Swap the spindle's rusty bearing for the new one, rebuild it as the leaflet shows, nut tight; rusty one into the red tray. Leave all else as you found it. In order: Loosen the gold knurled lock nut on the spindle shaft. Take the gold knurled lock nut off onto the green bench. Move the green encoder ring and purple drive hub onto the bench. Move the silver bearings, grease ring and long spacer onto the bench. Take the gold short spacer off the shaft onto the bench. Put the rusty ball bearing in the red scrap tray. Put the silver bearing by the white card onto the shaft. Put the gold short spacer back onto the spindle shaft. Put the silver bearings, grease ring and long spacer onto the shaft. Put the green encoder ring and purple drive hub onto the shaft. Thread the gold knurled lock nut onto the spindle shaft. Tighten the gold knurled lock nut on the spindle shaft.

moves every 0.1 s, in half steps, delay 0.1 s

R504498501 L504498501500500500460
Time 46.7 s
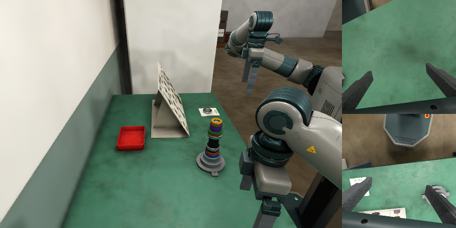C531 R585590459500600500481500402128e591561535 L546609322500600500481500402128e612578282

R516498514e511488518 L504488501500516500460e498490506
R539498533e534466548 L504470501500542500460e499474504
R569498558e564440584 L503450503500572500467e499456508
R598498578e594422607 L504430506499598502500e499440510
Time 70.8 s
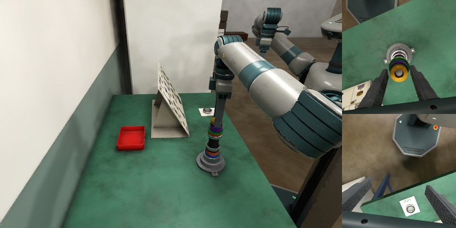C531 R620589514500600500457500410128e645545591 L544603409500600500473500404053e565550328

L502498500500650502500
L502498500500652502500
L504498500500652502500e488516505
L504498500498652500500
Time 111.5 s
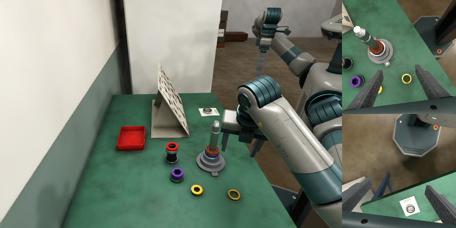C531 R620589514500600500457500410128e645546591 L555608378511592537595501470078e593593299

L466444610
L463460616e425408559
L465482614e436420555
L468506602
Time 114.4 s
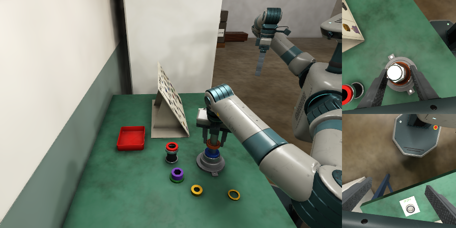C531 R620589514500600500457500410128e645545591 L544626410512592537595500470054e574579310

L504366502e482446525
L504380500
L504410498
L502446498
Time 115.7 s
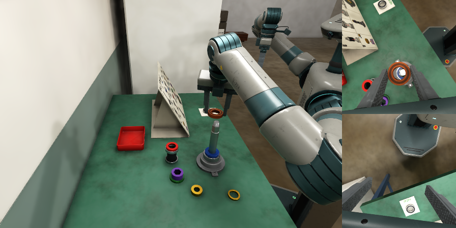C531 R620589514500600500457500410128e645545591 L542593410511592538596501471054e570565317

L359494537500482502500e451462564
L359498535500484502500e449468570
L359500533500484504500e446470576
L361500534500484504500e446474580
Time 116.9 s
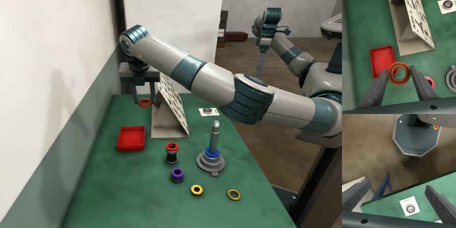C531 R620589514500600501457500410128e645545591 L473593429500592539600499501054e544553360

L395560556500478504500
L428584557500482502500e468542600
L464602555500482502500
L497616546500484502500
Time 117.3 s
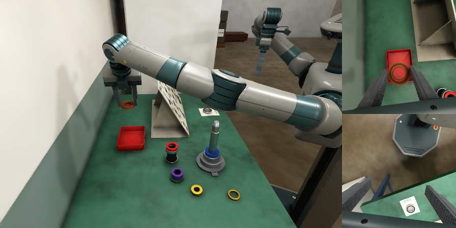C531 R620589514500600500457500410128e645545591 L455602438495592539599499513054e537558381

L516620533500484502500
L518622521502486502500
L513618513502486500500
L509604509502488500500e493544481
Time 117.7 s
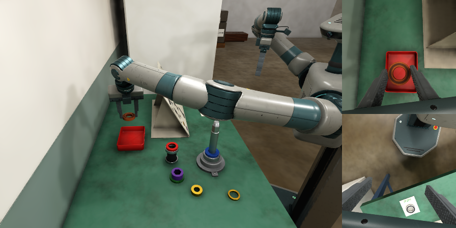C531 R620589514500600500457500410128e645545591 L455621444491592537597501522054e535565376

L506584504500490500500
L504552500
L504526498
L504506500
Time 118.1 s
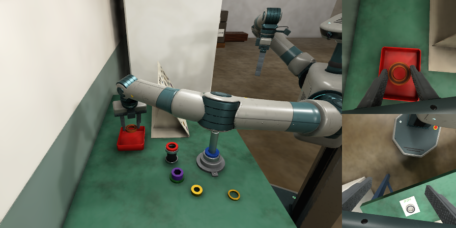C531 R620589514500600500457500410128e645545591 L455637445489592537596500528054e535571373

hold
hold
hold
L500516500
L498536502
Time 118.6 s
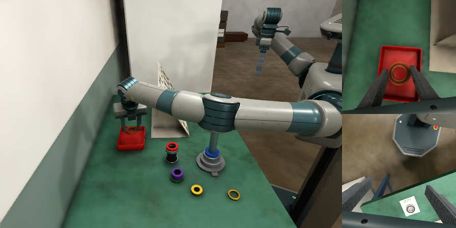C531 R620589514500600500457500410128e645545591 L455638445489592537596500528054e535571373

L498550502
L498550504
L500540502
L502530500
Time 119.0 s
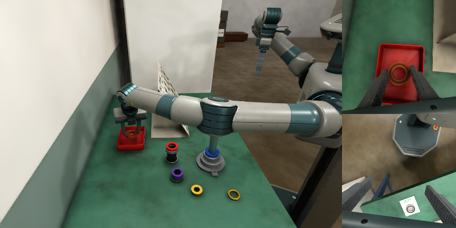C531 R620589514500600500457500410128e645545591 L455645446489592537596500528054e534575374

L502526500
L504522498
L504516498
hold
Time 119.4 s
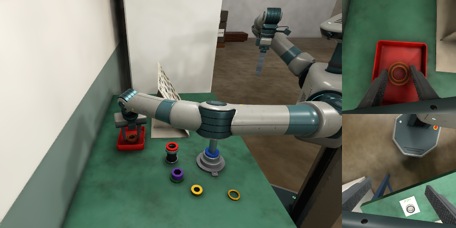C531 R620589514500600500457500410128e645545591 L455651446489592537596500528054e534578374

hold
hold
hold
L502496502500500500516
L502494502
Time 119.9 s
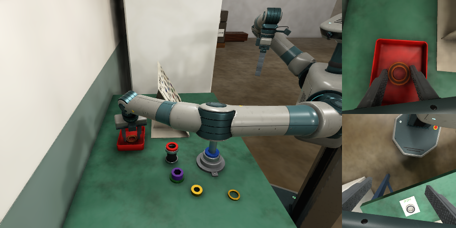C531 R620589514500600500457500410128e645545591 L455652445489592537596500528054e534579373

L502480502
L504466500
L504448498e502476506
L506436496e504468504
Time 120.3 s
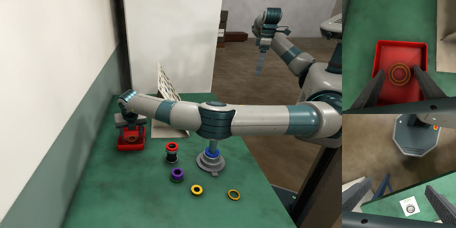C531 R620589514500600500457500410128e645545591 L455651446489592537596500528070e534578374

L507412492500504500500e508456505
L511392485500510500500
L521376467500518500500
L530372450500522500500
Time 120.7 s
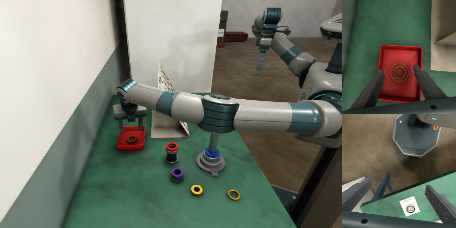C531 R620589514500600500457500410128e645545591 L455638445489592537596500527070e535571373

L539376435500524500500
L546380427500522500500
L558386428500522500500e526456450
L567390431500524500500e532454446
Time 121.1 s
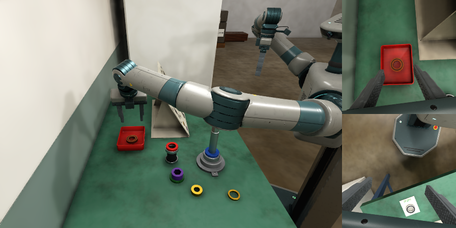C531 R620589514500600500457500410128e645545591 L460617436494592539599501515070e538564366

L585396442498524498500e538456443
L598402453498526498500e541462441
L615412471498526498500e541470439
L627424486500528498500e541474439
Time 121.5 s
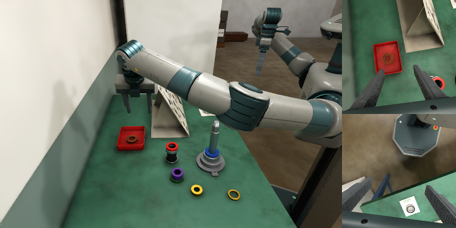C531 R620589514500600500457500410128e645545591 L472600425498592539600501502070e544556355

L636442504500528498500e536484445
L641460519500526498500
L644474535500524498500
L645484545498524498500
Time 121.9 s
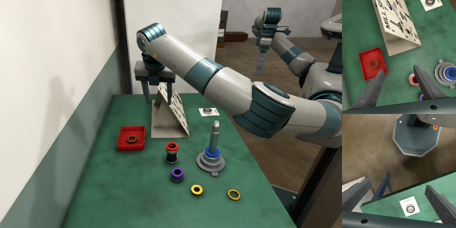C531 R620589514500600500457500410128e645545591 L492590424504592539599501487070e551553344

L642490555500524498500
L638500565500524498500e508490495
L631510576500522498500
L622518587500522498500
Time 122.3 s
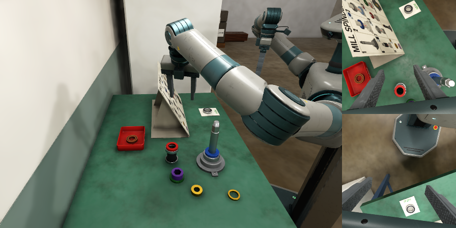C531 R620589514500600500457500410128e645545591 L515588432509592537597501474070e554553340

L611528597500524498500
L598536606500528498500
L584546613500528498500e462486577
L571552618500526498500e457488591
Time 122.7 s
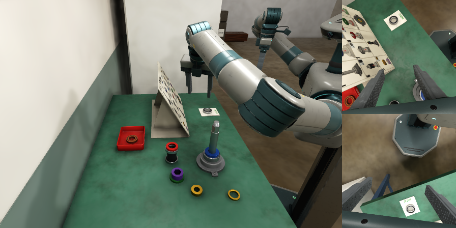C531 R620589514500600500457500410128e645545591 L531591444513592536593501463070e552550345

L557558621502524498500e456492599
L547562620502524498500
L537564621502522498500
L533566621502522500500
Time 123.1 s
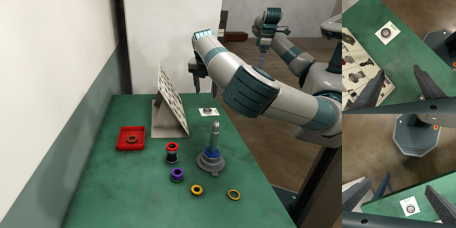C531 R620589514500600500457500410128e645545591 L543601465519592533586500448070e546548360

L533566623502520500500
L533566623502520500500e466520630
L535566625502520500500e472522634
L533568623502522500500e478526637
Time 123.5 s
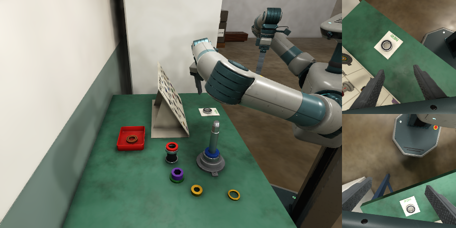C531 R620589514500600500457500410128e645545591 L548612485524592530579500438070e539551380

L533570621502524500500
L531574615502526500500
L527582598502522502500
L522588578502518502500
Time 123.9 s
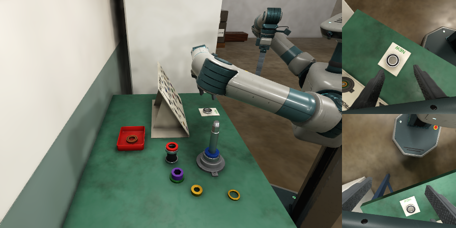C531 R620589514500600500457500410128e645545591 L553623505528592527570500428070e536555402

L514588549502514502500
L510578525502512500500
L505554508
hold
